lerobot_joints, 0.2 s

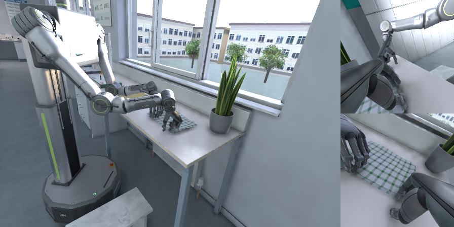R joints 37 2 68 27 -87 -28, 689 -108 874, -28 -1 -96, 70 69 -20, 16, tips 18 32 148, 18 79 149, 7 52 88, -12 48 79, -25 46 71. L joints 12 1 94 53 -77 -44, 564 59 876, -3 -43 -90, -58 74 -34, 28, tips 18 -33 148, 25 -79 149, 5 -79 149, -15 -80 145, -32 -83 130. Torso joints 867. Camera 738 -1000 1380, -4 91 -41, 99 8 9
{"right_j1.pos": 37.1, "right_j2.pos": 2.3, "right_j3.pos": 68.1, "right_j4.pos": 26.8, "right_j5.pos": -86.6, "right_j6.pos": -27.9, "right_grip.pos": 14, "right_thumb_x.pos": 17.8, "right_thumb_y.pos": 31.6, "right_thumb_z.pos": 148.3, "right_index_x.pos": 17.8, "right_index_y.pos": 79.4, "right_index_z.pos": 149.3, "right_middle_x.pos": 7.0, "right_middle_y.pos": 52.0, "right_middle_z.pos": 88.1, "right_ring_x.pos": -11.7, "right_ring_y.pos": 47.8, "right_ring_z.pos": 79.1, "right_little_x.pos": -24.9, "right_little_y.pos": 46.5, "right_little_z.pos": 70.9, "left_j1.pos": 12.4, "left_j2.pos": 0.7, "left_j3.pos": 93.7, "left_j4.pos": 53.2, "left_j5.pos": -77.1, "left_j6.pos": -44.3, "left_grip.pos": 25, "left_thumb_x.pos": 18.1, "left_thumb_y.pos": -33.3, "left_thumb_z.pos": 148.1, "left_index_x.pos": 24.7, "left_index_y.pos": -79.1, "left_index_z.pos": 149.0, "left_middle_x.pos": 4.7, "left_middle_y.pos": -79.4, "left_middle_z.pos": 148.7, "left_ring_x.pos": -14.8, "left_ring_y.pos": -80.4, "left_ring_z.pos": 144.7, "left_little_x.pos": -32.5, "left_little_y.pos": -82.9, "left_little_z.pos": 129.9, "t1.pos": 867.1}

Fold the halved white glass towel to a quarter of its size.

{"right_j1.pos": 37.7, "right_j2.pos": 2.9, "right_j3.pos": 66.8, "right_j4.pos": 27.4, "right_j5.pos": -86.1, "right_j6.pos": -28.2, "right_grip.pos": 15, "right_thumb_x.pos": 18.0, "right_thumb_y.pos": 31.5, "right_thumb_z.pos": 148.3, "right_index_x.pos": 17.2, "right_index_y.pos": 81.6, "right_index_z.pos": 149.9, "right_middle_x.pos": 6.8, "right_middle_y.pos": 52.0, "right_middle_z.pos": 88.2, "right_ring_x.pos": -11.8, "right_ring_y.pos": 47.8, "right_ring_z.pos": 79.3, "right_little_x.pos": -25.2, "right_little_y.pos": 46.4, "right_little_z.pos": 70.5, "left_j1.pos": 12.4, "left_j2.pos": 0.7, "left_j3.pos": 93.4, "left_j4.pos": 53.3, "left_j5.pos": -76.9, "left_j6.pos": -44.6, "left_grip.pos": 27, "left_thumb_x.pos": 18.1, "left_thumb_y.pos": -30.3, "left_thumb_z.pos": 148.2, "left_index_x.pos": 24.7, "left_index_y.pos": -79.3, "left_index_z.pos": 149.0, "left_middle_x.pos": 4.7, "left_middle_y.pos": -79.6, "left_middle_z.pos": 148.8, "left_ring_x.pos": -14.8, "left_ring_y.pos": -79.8, "left_ring_z.pos": 144.8, "left_little_x.pos": -32.5, "left_little_y.pos": -82.7, "left_little_z.pos": 129.9, "t1.pos": 866.9}
